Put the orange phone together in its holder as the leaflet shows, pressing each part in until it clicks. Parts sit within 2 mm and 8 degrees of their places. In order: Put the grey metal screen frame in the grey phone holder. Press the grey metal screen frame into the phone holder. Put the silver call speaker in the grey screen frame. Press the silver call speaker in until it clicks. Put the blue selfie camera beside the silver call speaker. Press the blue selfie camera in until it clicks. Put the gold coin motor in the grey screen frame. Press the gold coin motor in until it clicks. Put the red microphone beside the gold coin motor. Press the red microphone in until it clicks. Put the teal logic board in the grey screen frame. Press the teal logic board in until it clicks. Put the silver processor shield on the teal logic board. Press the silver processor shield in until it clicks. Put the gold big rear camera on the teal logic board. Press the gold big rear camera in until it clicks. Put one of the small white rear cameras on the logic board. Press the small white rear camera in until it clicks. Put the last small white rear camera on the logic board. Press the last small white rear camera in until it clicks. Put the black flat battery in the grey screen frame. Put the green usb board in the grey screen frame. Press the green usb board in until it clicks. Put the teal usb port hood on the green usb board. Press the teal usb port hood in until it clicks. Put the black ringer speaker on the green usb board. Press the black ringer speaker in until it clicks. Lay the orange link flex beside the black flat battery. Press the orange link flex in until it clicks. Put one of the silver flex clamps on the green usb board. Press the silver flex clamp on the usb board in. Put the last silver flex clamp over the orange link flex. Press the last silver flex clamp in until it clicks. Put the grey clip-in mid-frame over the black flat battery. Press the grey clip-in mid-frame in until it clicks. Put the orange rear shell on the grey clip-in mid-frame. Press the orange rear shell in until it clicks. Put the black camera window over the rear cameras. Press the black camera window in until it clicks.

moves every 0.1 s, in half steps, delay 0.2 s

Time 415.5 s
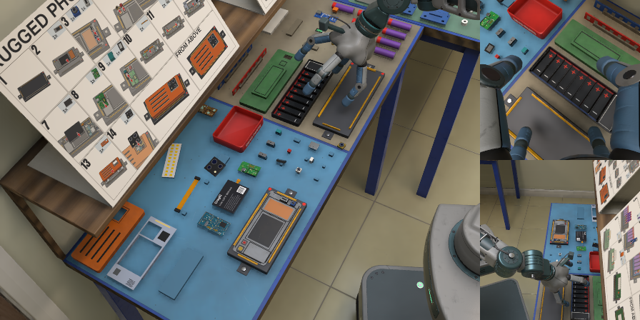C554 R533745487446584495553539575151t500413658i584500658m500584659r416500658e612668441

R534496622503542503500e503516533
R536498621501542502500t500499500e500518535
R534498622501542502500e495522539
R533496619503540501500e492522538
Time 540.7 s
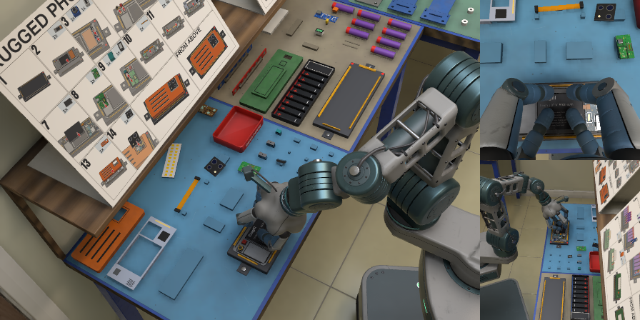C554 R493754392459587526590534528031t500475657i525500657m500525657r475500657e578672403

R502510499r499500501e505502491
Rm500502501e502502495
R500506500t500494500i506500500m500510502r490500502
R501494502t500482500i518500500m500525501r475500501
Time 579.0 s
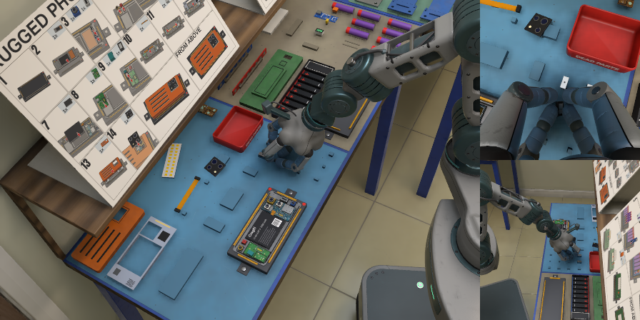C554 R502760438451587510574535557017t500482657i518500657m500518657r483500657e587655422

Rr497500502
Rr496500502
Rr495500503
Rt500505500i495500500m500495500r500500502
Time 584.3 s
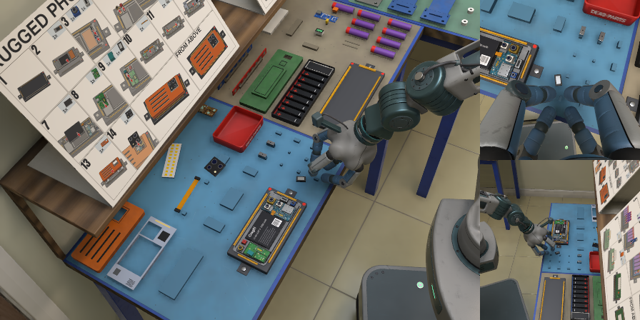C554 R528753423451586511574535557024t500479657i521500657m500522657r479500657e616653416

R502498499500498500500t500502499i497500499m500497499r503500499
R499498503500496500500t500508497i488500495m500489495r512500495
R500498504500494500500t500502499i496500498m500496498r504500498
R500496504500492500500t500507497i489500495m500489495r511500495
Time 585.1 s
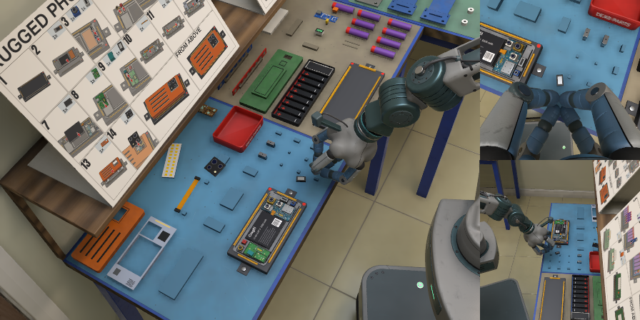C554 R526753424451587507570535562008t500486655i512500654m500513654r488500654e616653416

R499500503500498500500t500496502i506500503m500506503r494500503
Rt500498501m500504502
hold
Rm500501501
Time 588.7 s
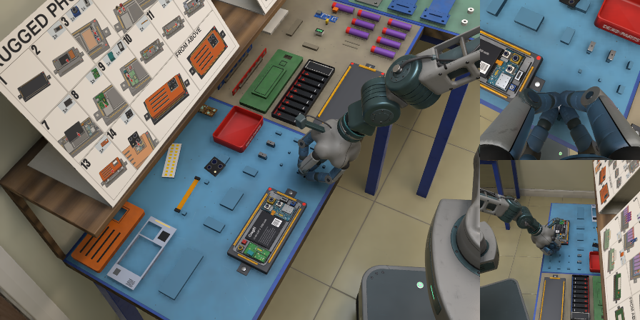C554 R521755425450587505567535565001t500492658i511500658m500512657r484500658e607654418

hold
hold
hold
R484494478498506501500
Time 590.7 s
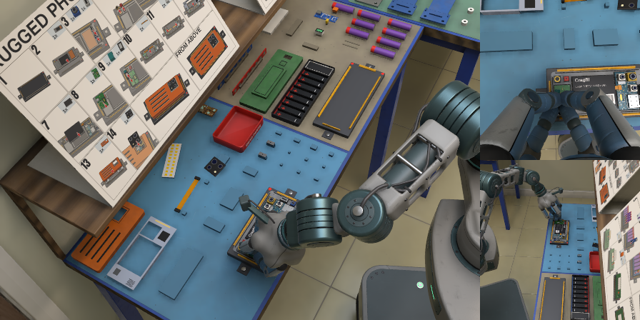C554 R491753375459587528590534526001t500492658i511500658m500512657r484500658e575673388

hold
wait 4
R500498500e503506503
Re504514505
Re504520505
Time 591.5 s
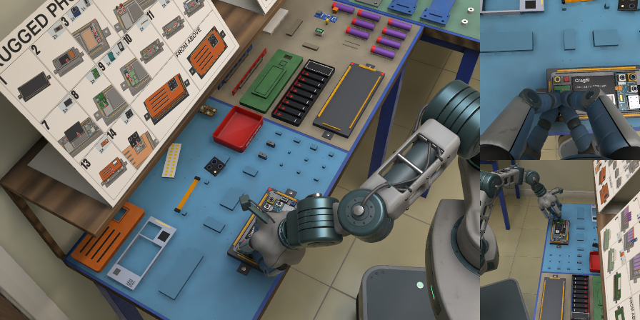C554 R491753375459587527590535526001t500492658i511500658m500512657r484500658e575673388

Re504522505
R500500500500500500500e503524503
R500502500e502522504
Re501514502
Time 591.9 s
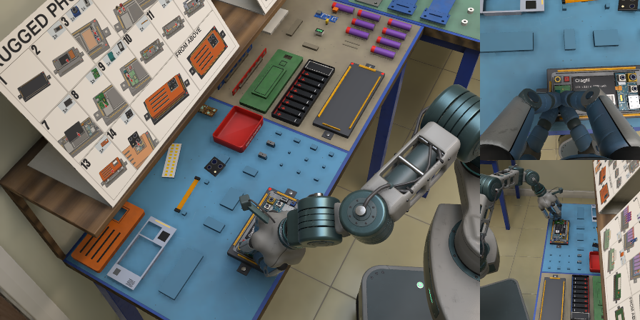C554 R491752375459587527590535526001t500492658i511500658m500512657r484500658e575677389

hold
hold
hold
hold
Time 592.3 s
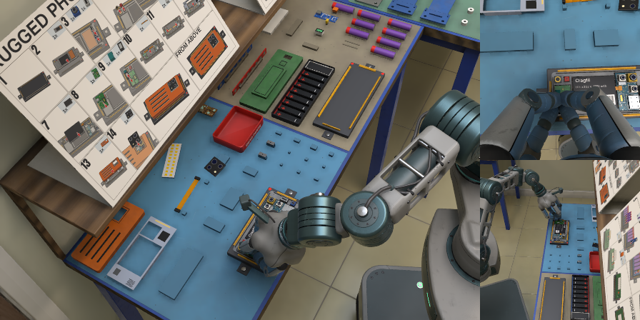C554 R491753375458587527590535527001t500492658i511500658m500512657r484500658e576680389

hold
R503508501
R503514503
R503512503499500503500
R501508502
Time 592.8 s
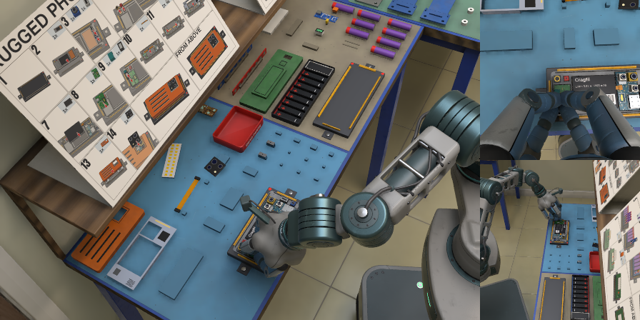C554 R491754376459587527590535526001t500492658i511500658m500512657r484500658e576680389

R500506500
hold
R500504500
R501506502
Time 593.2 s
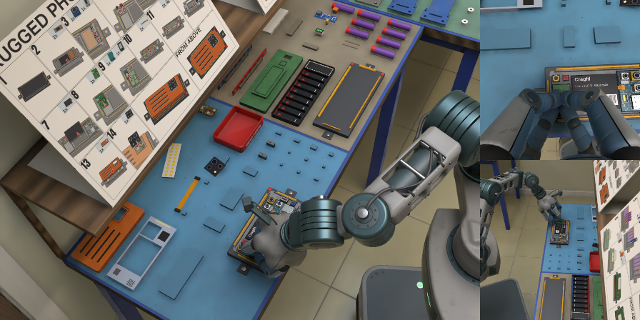C554 R491756376457586527590536526001t500492658i511500658m500512657r484500658e577680390

R502506499
hold
R499508498
hold
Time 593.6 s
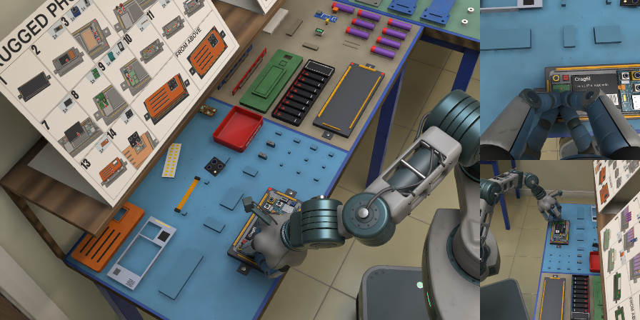C554 R491756376457586527589536526001t500492658i511500658m500512657r484500658e577680390

R500508500
Rt500507496
R500504500t500503497i493500496m500495497r508500496
R500500500t500496499i501500498m500501499r502500498
R500494500t500491500i506500499m500505500r498500499
R500488500i505500500r499500500
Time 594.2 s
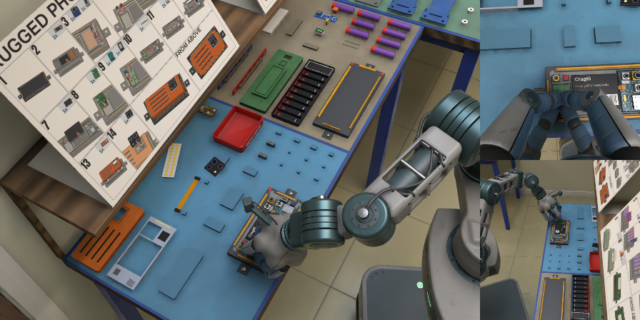C554 R491756376457586527589536526002t500492658i511500658m500513657r484500658e577680390

R500482500t500483500i516500500m500516500r485500500
R500480500t500485500i515500500m500515500
R500484500i512500500m500511500
R500490500
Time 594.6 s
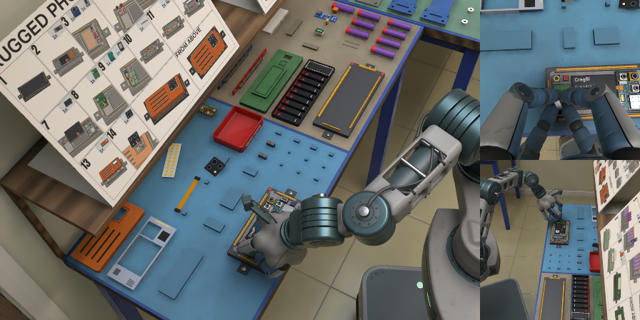C554 R491753376458587527590536526020t500480657i519500657m500519657r481500657e577680390

hold
hold
hold
R506494500502492499500t500512500i488500500m500488500r511500500
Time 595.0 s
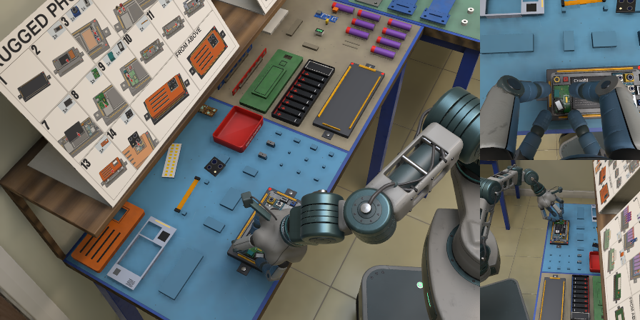C554 R491751376458587527590536526042t500469657i530500657m500530657r469500657e577679390

R515488500502482499500e522476521
R528486499500472500500t500508500i489500500r511500500e535460537
R533490497500464500500t500506497i491500496m500491496r509500496e546456546
R537492495499460498500t500502500i498500500m500498500r503500500e546460548
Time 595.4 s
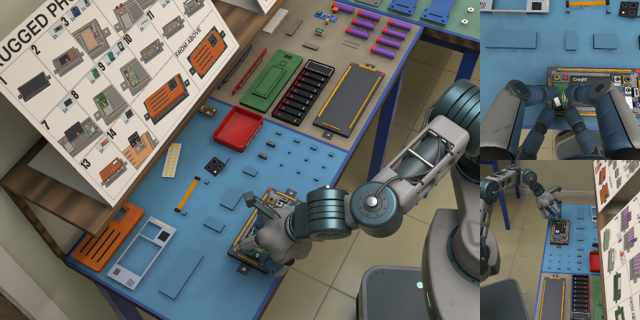C554 R494749376455586524587535535022t500480658i521500658m500521658r478500657e579677392

R535496496499460498500t500505498i493500497m500493497r506500497e542466547
R528500499499468498500t500508496i487500494m500487494r512500494e531476537
R519502499499478498500t500498501i502500501m500502501r497500501e520486526
R510502498t500500501i499500500m500499500r501500500
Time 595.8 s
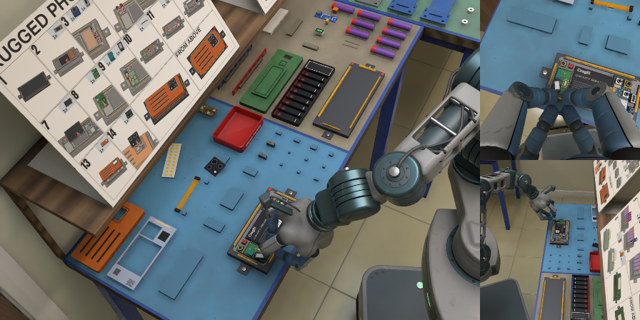C554 R501748374451586510573535558011t500484656i514500655m500514655r485500655e588668402

Rt500503499i494500497m500495497r505500498
R500500500500500500500t500498501i505500502m500504502r497500502
Rt500496502i506500503m500506503r495500503
R498502501
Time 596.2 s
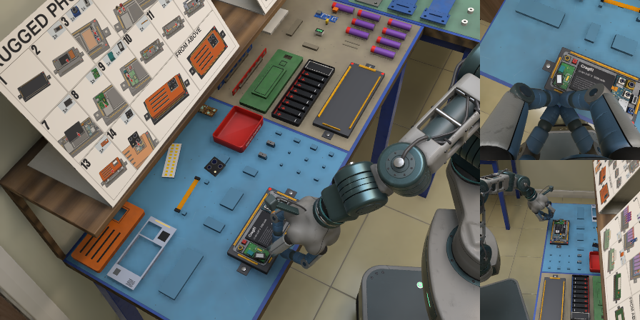C554 R503748374451587506569535563006t500487655i511500654m500512654r488500654e591666405

R484506503
R468510502e471500499
R460512504498498501500
R460514504
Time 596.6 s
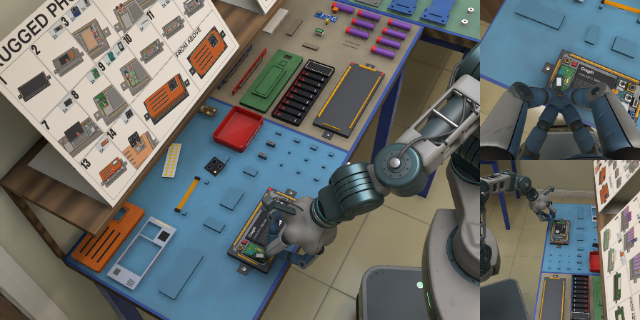C554 R501749375450587507569535563016t500482657i517500657m500518657r483500657e590667405

R463514505
R467518503
R481518501
R496514502
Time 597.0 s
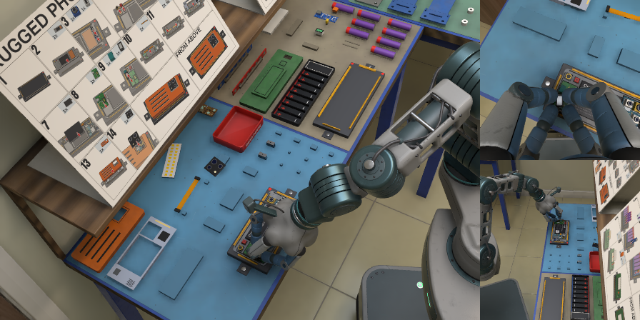C554 R492752375450587505569536563016t500482657i517500657m500518657r483500657e583668404

R500508500
R500506500
hold
hold
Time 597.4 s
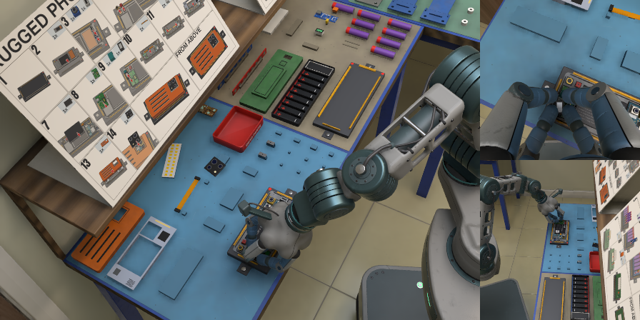C554 R491755375450586505569536563016t500482657i517500657m500518657r483500657e580669403

hold
Rt500505500i495500500m500495500r504500500
hold
Rt500505500i495500500m500495500r504500500
Rt500505500i495500500
Rt500505500i495500500m500500499r499500500
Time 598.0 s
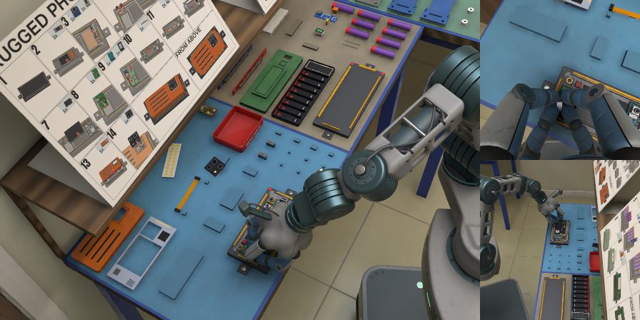C554 R491756375450586505569536563010t500486658i514500658m500515657r485500657e580669402

Rt500506500i494500500r500500499
Rt500502498i496500498m500496498r504500498
Rt500506496i491500494m500490496r510500496
Rt500508495i488500493m500488495r512500495
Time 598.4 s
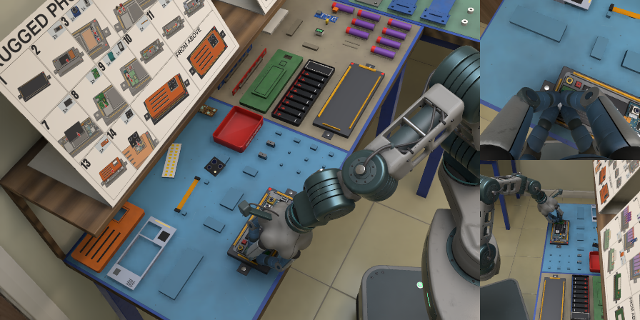C554 R491755375450586505569536563006t500490659i511500659m500514657r485500658e580669403

Ri489500494m500488495
hold
hold
R500496500m500488494
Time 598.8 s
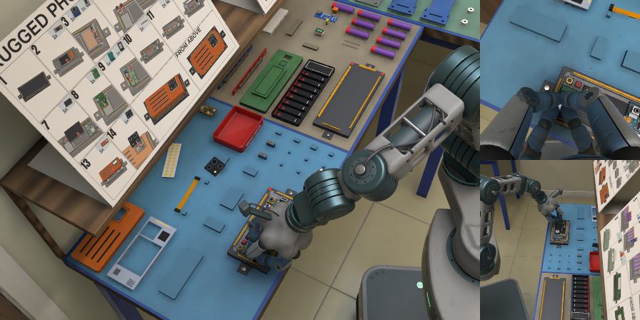C554 R491755375450586505569536563004t500491657i510500658m500514658r485500658e580669403

R502492499
R510482498
R524474496
R550472496
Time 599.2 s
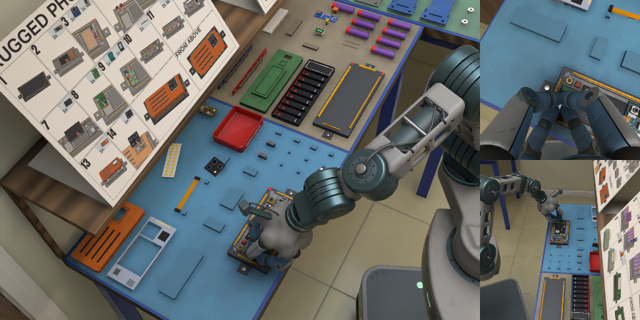C554 R491755375450586505569536563004t500491657i510500658m500514658r485500658e580669403

R569476495
R550486494
R516496497
hold
